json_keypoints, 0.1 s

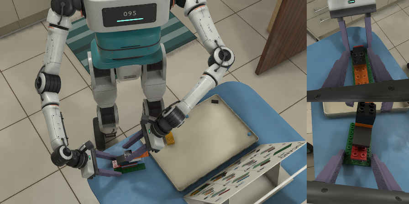R 549 -124 17, -5 73 -68, 100 7 0, 62. L 546 -72 117, 4 -66 -75, -100 -7 0, 44. Base. Camera 1241 -133 1462, -56 12 -82, 18 98 3
{"right": {"points": [554.4, -212.0, 98.6, 507.5, -127.0, 16.9, 589.7, -121.5, 17.0]}, "left": {"points": [540.9, 7.4, 206.7, 513.9, -74.5, 117.3, 578.0, -70.2, 117.0]}, "base": [0.0, 0.0, 0.000]}

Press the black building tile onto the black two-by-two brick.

{"right": {"points": [553.9, -211.9, 96.1, 511.9, -127.0, 14.0, 584.3, -122.1, 14.0]}, "left": {"points": [535.6, 24.7, 216.7, 510.0, -57.5, 127.2, 573.5, -52.4, 127.0]}}
